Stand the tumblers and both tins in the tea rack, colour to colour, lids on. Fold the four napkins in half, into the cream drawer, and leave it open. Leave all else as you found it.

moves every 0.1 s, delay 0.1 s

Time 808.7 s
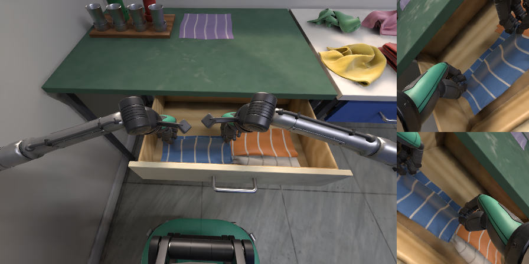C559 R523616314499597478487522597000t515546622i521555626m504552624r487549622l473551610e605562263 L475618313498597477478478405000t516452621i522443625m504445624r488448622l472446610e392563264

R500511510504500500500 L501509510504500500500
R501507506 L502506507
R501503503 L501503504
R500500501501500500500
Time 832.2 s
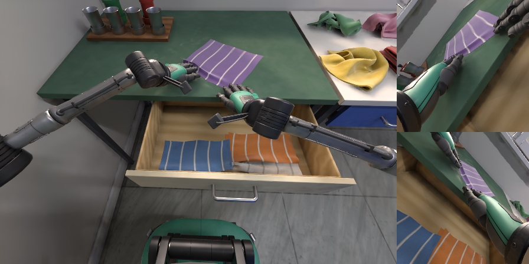C559 R527601327500598519490481598030t556604574i527644597m504654602r482645597l460623585e608564257 L484601356501598518453516413031t556396574i527355595m504346601r482355598l460379588e404564276

L495503493
L494503491m500509510
L493503489
L493503489m500510510
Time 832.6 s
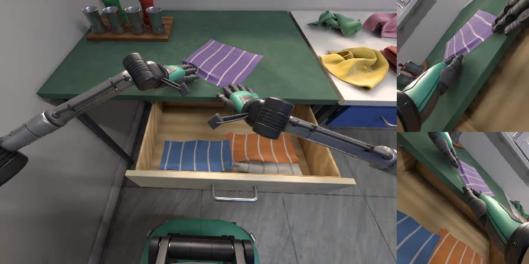C559 R527601327500598519490481598030t556604574i527644597m504653602r482645597l460623585e608564257 L482601354501598517453516413031t556396574i527355595m504345600r482355598l461379588e402564274

L493503489
Rm502489511 L493503489
L494503491m501510510
L496503493
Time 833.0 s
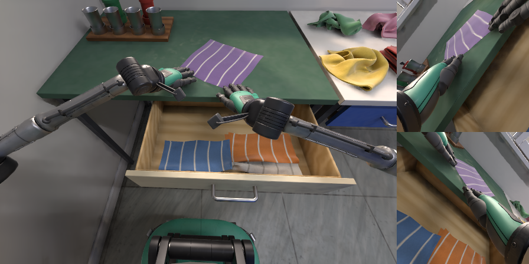C559 R527601327500598519490481598030t556604574i527644597m504653602r482645597l460623585e608564257 L480601350501598517453516413031t556396574i527355595m504346601r482355598l461379588e399563271

hold
hold
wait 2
R500504498 L499504497
L499504495498499501500
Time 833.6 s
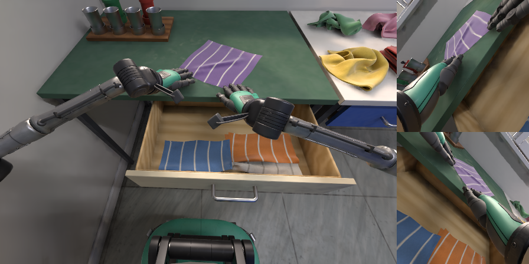C559 R527601327500598519490481598030t556604574i527644597m504653602r482645597l460623585e608564257 L479600349501598517454516413030t556396574i527355595m504346602r482355598l461379588e397563270

R500503497 L498503491498497500500
R500503496 L498503487497496500500m501510510
R500503495 L498503484497495500500
R499504495 L498503483498495500500
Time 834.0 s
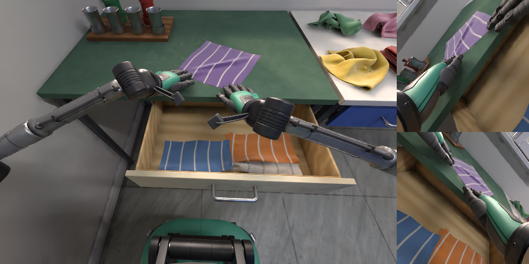C559 R527601327500598519490481598030t556604574i527644597m505653602r482645597l460623585e608564257 L479600346501599517456516411030t556396574i527355595m504346602r482355598l461379588e397564269

R499503495497500500500m501490510 L498504482498495500500
R499503494 L499503482498495500500
R500503494 L499503482497495500500
R500503494 L500503482497496500500
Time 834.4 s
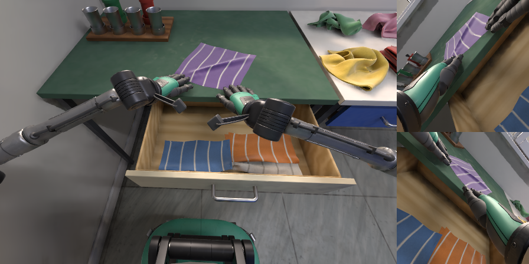C559 R527601325500598518490482598030t556604574i527644597m505653602r482645597l460623585e608564257 L479600340501599517462516409030t556396574i527355595m504347602r482355598l461379588e395564266

R500503494 L500503482498496500500
R499504494 L500503482498496500500
R499504494 L500503482498495500500
R499503494 L501503483498495500500
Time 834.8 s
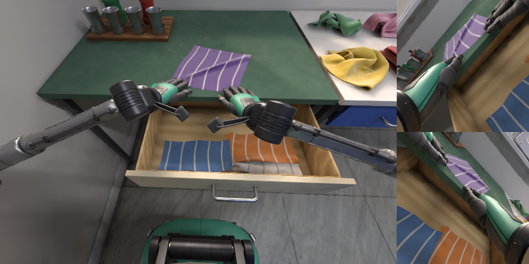C559 R527601324500598518490482598030t556604574i527644597m505653602r482645597l460623585e608564256 L479600333501599517468516407030t556396574i527355595m504347602r482355598l461379588e394565264

R499503494 L502503482498496500500
R499503494m500490509 L502503482497496500500
R499503493 L502503482497496500500
R500504493m501491509 L502503482498496500500
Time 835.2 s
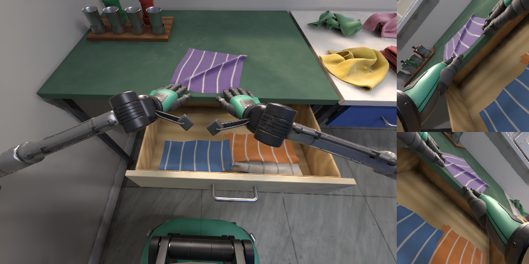C559 R527601322500598518490482598030t556604574i527644597m504653603r482645597l460623585e608565256 L479600327501599517473516405030t556396574i527355595m504347602r482355598l461379588e393567262

R500504494 L502503485498496500500
R500503496m501492509 L501503489
R500502497 L501503493
L500503496498499500500
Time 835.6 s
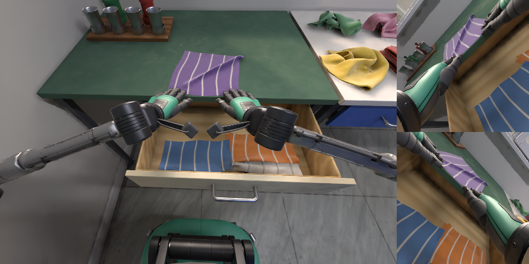C559 R527601321500598518490482598030t556604574i527644597m504653602r482645597l460623585e609565255 L480600322501599517478517404030t556396574i527355595m505347602r482355598l461379588e394568261

Rm501491509
Lm500509509
Rm500491508
hold
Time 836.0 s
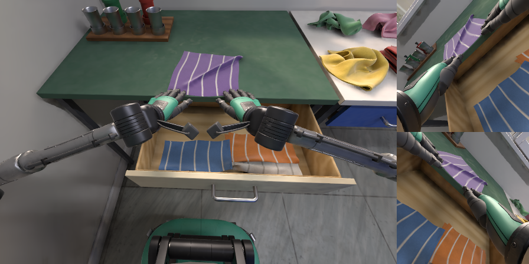C559 R527601321500598518490482598030t556604574i527644597m505653603r482645597l460623585e609565255 L480600322501599517479517404030t556396574i527355595m505347602r482355598l461379588e394569261

R500503496 L500502496
R500503495 L500502494
R500503493 L499503492
R500503492m501492508 L499503492
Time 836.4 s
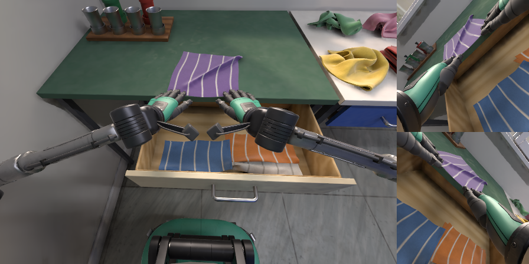C559 R527601320500598518490482598030t556604574i527644597m504652603r482645597l460623585e609565255 L480600320501599517479517404030t556396574i527355595m505347602r482355598l461379588e393569260

R500503492m501493507 L500502492
R500503494 L500502493
R500503496
R500503497 L499503497
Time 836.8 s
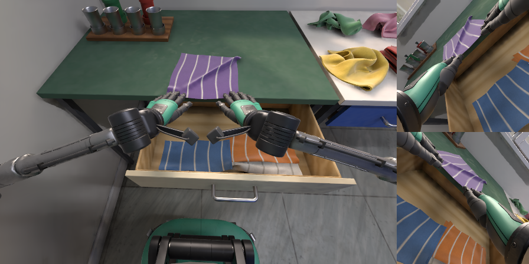C559 R526601318500598518490482598030t556604574i527644597m505652603r482645597l460623585e609565254 L480600318501599517479517404030t556396574i527355595m504347602r482355598l461379588e393569260

Lm500508508
Rm500494507
hold
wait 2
R500500499 L500500498
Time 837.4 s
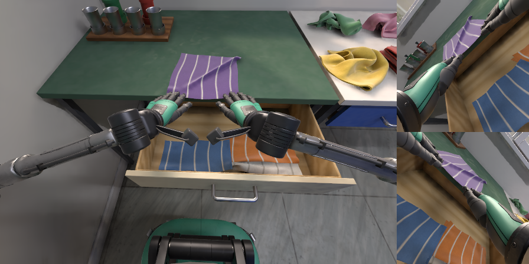C559 R526601318500598518490482598030t556604574i527644597m504653603r482645597l460623585e609565254 L480600318501599517479517404030t556396574i527355595m504347602r482355598l461379588e393569260

R500496499 L500497498
R500490499m500494506 L500491499m500507508
R500485500500500499500m500496504 L500486500500500500500
R501486502504500499500m500499500 L501486502504500500500m501503503
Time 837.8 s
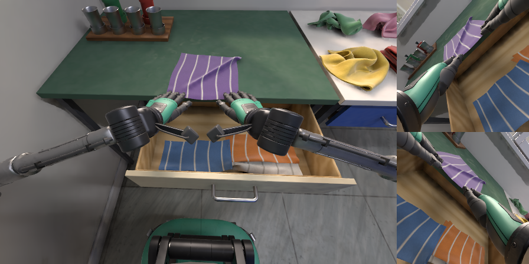C559 R526598317500599517490483598027t556604574i527644597m504648608r482645597l460623585e609564255 L480598318501599516479516404028t556396574i527355595m504352608r482355598l461379588e393568260

R502489504508499499500m500505495 L501489504508500500500m500497497
R502493505510499500500m500506494 L501493505510500500500m500495495
R502494505510500500500 L501494506510500500500m500494494
R501495505510500499500 L501495506510500499500m500496495
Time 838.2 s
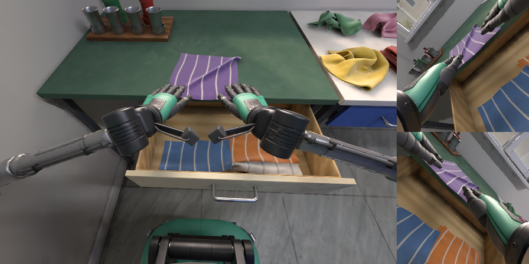C559 R527594319501596527489473596030t556604574i527644597m504653603r482645597l460623585e610563254 L480594320501596527479526406029t556396574i527355595m504350606r482355598l461379588e393568260

R501495505511500499500 L501495506511500499500
R501495505511500499500 L500495506511500500500m500500499
R501494505510500499500 L500494506511500500500m500501500
R501494505510499499500 L500495505510500500500m500501500
